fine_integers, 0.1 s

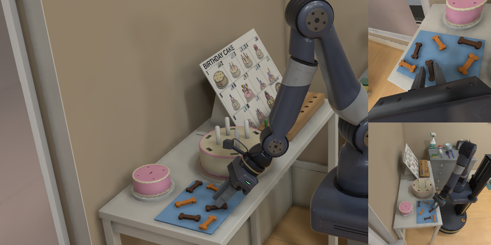R 380 264 875, 59 41 -70, 58 -82 1, 23. Base. Camera -323 1450 1740, 50 -76 -41, -85 -51 -11
38044,26380,87519,-25691,-8211,-10899,2322,0,0,0

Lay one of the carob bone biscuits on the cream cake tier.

38013,26377,86767,-25687,-8198,-10905,2322,1,-5,0
